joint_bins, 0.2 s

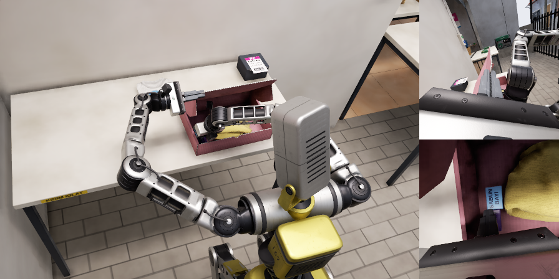R joints 107 -11 -109 66 -85 62 69, 511 150 38, 36 16 -92, 18 -98 -10, 0. L joints 120 54 -122 79 20 68 56, 506 171 285, 5 -100 1, -86 -5 -51, 2. Torso joints 254. Base. Camera -400 495 1196, 59 -25 -77, -28 -95 9

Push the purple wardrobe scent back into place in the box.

135 132 130 138 127 129 134 0 129 128 128 129 128 127 128 0 128 128 128 128
